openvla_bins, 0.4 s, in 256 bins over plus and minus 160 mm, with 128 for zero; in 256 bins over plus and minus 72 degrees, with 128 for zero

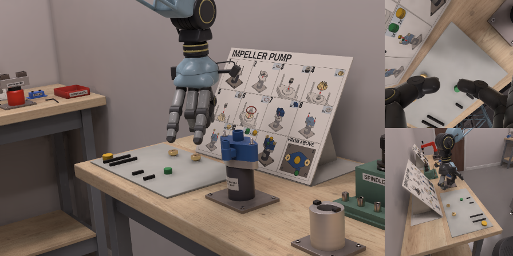R 23 2 1531, 8 97 24, -33 25 -91, 27, tips 0 -27 158, 30 119 162, 0 24 160, -30 124 157. Base. Camera 1334, -8 -97 -24

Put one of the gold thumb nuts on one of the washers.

119 140 167 127 111 124 46 128 128 128 128 128 128 128 128 128 128 128 128 128 128 128
